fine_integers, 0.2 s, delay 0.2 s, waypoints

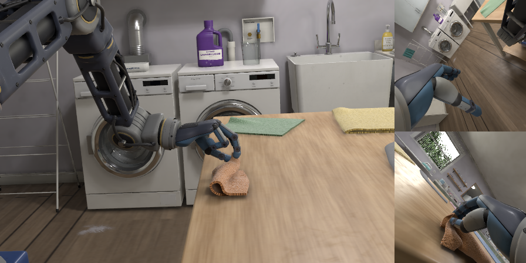R 717 -458 40, -8 -68 -73, -9 -72 69, 3, tips 16 31 103, 20 47 105, 5 47 104, -9 36 47. L 641 -41 215, 0 0 -100, -100 0 0, 81, tips 13 10 103, 18 -89 104, 3 -89 105, -11 -90 102. Camera -290 -481 318, 97 9 -22, 7 -100 -6
71738,-45849,3997,23801,-1494,-520,328,1561,3102,10344,1985,4723,10496,501,4657,10396,-863,3611,4685,64087,-4057,21543,22206,-22207,-30,8060,1260,1028,10332,1775,-8899,10427,336,-8948,10526,-1057,-9013,10209

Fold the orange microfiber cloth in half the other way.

72435,-45830,2867,23854,-500,-1158,0,1349,3953,10042,1926,4311,10296,488,4392,10278,-859,3521,4748,64122,-4084,21513,22208,-22213,-20,8060,1260,1028,10332,1775,-8899,10427,336,-8948,10526,-1057,-9013,10209
